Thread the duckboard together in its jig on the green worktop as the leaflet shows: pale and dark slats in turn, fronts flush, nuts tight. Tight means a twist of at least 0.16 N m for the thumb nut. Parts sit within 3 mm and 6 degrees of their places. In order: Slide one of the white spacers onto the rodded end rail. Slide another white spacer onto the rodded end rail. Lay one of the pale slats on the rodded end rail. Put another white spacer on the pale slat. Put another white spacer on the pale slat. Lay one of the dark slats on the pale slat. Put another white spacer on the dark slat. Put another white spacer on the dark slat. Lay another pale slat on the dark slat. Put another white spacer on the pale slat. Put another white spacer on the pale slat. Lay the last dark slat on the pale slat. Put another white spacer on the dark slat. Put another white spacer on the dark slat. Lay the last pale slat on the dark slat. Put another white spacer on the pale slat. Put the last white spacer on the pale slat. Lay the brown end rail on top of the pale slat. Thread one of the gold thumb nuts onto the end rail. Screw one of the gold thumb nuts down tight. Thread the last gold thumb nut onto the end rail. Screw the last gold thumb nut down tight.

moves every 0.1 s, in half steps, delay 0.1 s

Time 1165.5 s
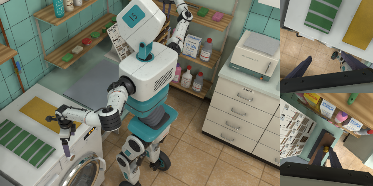C545 R558781743501600500598499483025e584746678 L417831476498600498500502600128e477732443

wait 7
R500502500
hold
hold
R500502500500504500500
R500502500500506500500
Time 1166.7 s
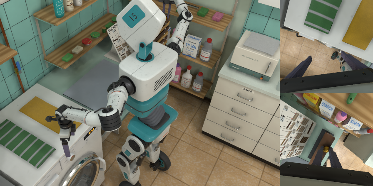C545 R558781743501600500598499481025e584746678 L417831476498600498500502600128e477732443

R500502500500506500500
R500502500500506500500
R500502500500506500500
R500502500500506500500
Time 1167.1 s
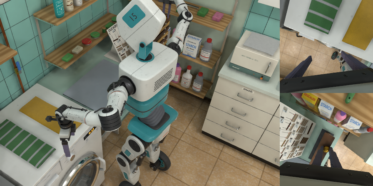C545 R558781743501600500597499477025e584746678 L417831476498600498500502600128e477732443

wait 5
R500502500500502500525
hold
hold
hold
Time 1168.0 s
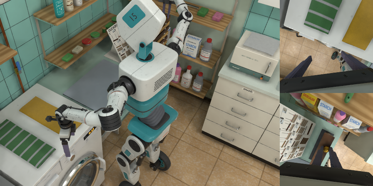C545 R558781743501600500597499476025e584746678 L417831476498600498500502600128e477732443

hold
hold
R499494498
R498486492e504486495
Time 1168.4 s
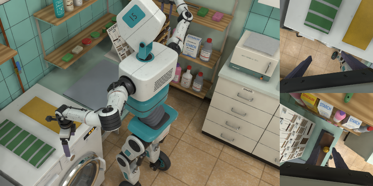C545 R558782743501600500597499475050e584747678 L417831476498600498500502600128e477732443

R491478484
R483474477e507476492
R468478475
R449482474498500501500
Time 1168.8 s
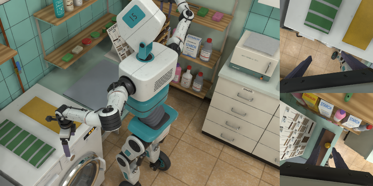C545 R556777740501600500597499475050e585743677 L417831476498600498500502600128e477732443

R434490475498498501500
R426494477e477482504
R426496477500496500500
R428496478
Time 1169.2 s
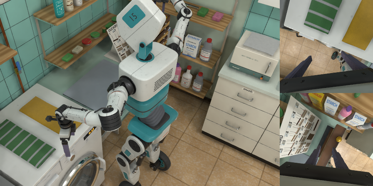C545 R543775735501600500597499476050e582740677 L417831476498600498500502600128e477732443

R427500479498498501500
R422498479498498501500
R421498477
R424498478501498502500
